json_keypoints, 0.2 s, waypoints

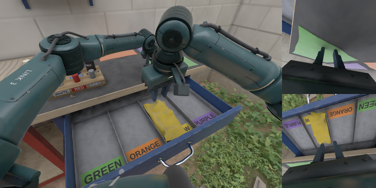R 407 36 915, 21 7 -97, -65 76 -9, 29. L 726 83 859, 58 -21 -79, 33 94 0, 28. Base. Head 14 41. Camera 111 21 1175, 73 19 -66, 25 -97 0
{"right": {"points": [381.6, 27.8, 1031.4, 423.1, 17.7, 916.7, 391.6, 54.6, 912.4]}, "left": {"points": [656.2, 108.2, 953.5, 734.0, 106.1, 859.1, 718.0, 60.7, 859.1]}, "base": [0.0, 0.0, 0.000], "head": [0.251, 0.721]}

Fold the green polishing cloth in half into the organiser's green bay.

{"right": {"points": [381.8, 28.1, 1031.3, 423.3, 18.0, 916.6, 391.7, 54.8, 912.2]}, "left": {"points": [645.1, 122.0, 953.0, 720.2, 121.1, 856.3, 704.0, 75.5, 856.3]}, "base": [-0.1, 0.0, 0.000]}
